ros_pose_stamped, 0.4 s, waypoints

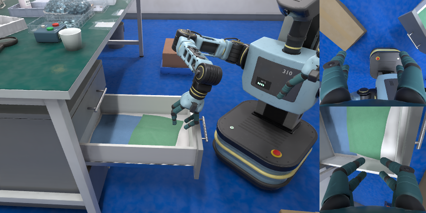R 523 -150 500, 23 -26 -94, -63 70 -35, 32, tips 18 -24 132, 19 24 131, -19 23 131, -19 -23 131. L 386 183 699, 0 0 -100, 0 -100 0, 112, tips 19 66 131, 19 -66 131, -19 -66 131, -19 66 131. Camera 1017 280 1059, -53 -59 -60, -74 67 0
right_pose: {position: {x: 0.5231, y: -0.1496, z: 0.4997}, orientation: {x: -0.352, y: 0.919, z: -0.167, w: 0.063}}
right_gripper: {position: 0.0319}
right_thumb: {thumb_x: 0.0185, thumb_y: -0.0240, thumb_z: 0.1315}
right_index: {index_x: 0.0186, index_y: 0.0240, index_z: 0.1312}
right_middle: {middle_x: -0.0186, middle_y: 0.0235, middle_z: 0.1313}
right_ring: {ring_x: -0.0186, ring_y: -0.0231, ring_z: 0.1310}
left_pose: {position: {x: 0.3865, y: 0.1827, z: 0.6993}, orientation: {x: -1.000, y: 0.000, z: 0.001, w: 0.001}}
left_gripper: {position: 0.1117}
left_thumb: {thumb_x: 0.0186, thumb_y: 0.0661, thumb_z: 0.1310}
left_index: {index_x: 0.0186, index_y: -0.0661, index_z: 0.1311}
left_middle: {middle_x: -0.0186, middle_y: -0.0661, middle_z: 0.1310}
left_ring: {ring_x: -0.0186, ring_y: 0.0661, ring_z: 0.1310}

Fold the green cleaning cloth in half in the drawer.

right_pose: {position: {x: 0.5649, y: -0.1889, z: 0.3631}, orientation: {x: -0.305, y: 0.952, z: -0.001, w: 0.000}}
right_gripper: {position: 0.0325}
right_thumb: {thumb_x: 0.0185, thumb_y: -0.0238, thumb_z: 0.1315}
right_index: {index_x: 0.0186, index_y: 0.0245, index_z: 0.1310}
right_middle: {middle_x: -0.0186, middle_y: 0.0233, middle_z: 0.1314}
right_ring: {ring_x: -0.0186, ring_y: -0.0235, ring_z: 0.1317}
left_pose: {position: {x: 0.3865, y: 0.1826, z: 0.6994}, orientation: {x: -1.000, y: 0.000, z: 0.001, w: 0.001}}
